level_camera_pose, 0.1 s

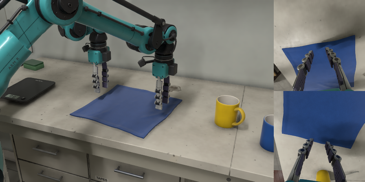R 91 517 993, 0 100 0, 50 0 87, 44. L -150 516 1135, 0 100 0, 49 0 87, 44. Camera 582, 0 43 90, 100 1 0
R523629498500600500550500587044 L462629534500600500549500587044

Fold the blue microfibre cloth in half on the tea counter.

R523630498500600500551500586044 L462630534500600500551500586044
